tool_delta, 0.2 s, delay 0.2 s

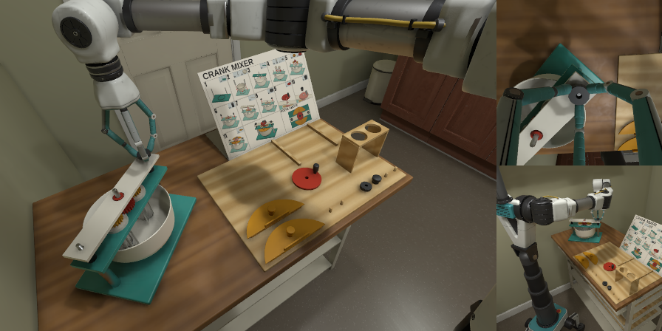R -281 417 485, 1 100 0, 100 -1 -1, 24, tips 0 -19 198, 16 9 198, -16 9 199. Base. Camera 616, -3 70 72, 100 5 0

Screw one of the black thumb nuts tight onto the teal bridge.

R500498501501499621485t500519494i478484490m522482490 B500500500
